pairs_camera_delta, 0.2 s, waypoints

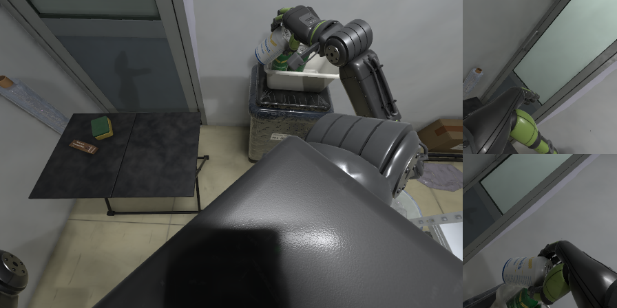R 149 -340 525, -13 -17 98, -45 -86 -21, 58, tips 14 12 125, 21 85 126, 4 85 125, -12 80 121, -27 82 109. L -347 -180 201, 66 -57 49, 74 60 -31, 96, tips 15 12 123, 21 -106 124, 4 -106 125, -13 -107 122, -28 -104 102. Camera 1084, 0 -47 -88

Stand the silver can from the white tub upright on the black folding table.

R: position x=-51 y=+16 z=+9 rotation rx=+2.0 ry=-7.1 rz=-4.7 grip=-15 thumb thumb_x=+2 thumb_y=+34 thumb_z=-9 index index_x=-1 index_y=-20 index_z=-2 middle middle_x=+0 middle_y=-13 middle_z=-3 ring ring_x=+0 ring_y=-2 ring_z=-1 little little_x=+0 little_y=+0 little_z=+0 | L: position x=+0 y=+0 z=+0 rotation rx=+0.0 ry=+0.1 rz=+0.0
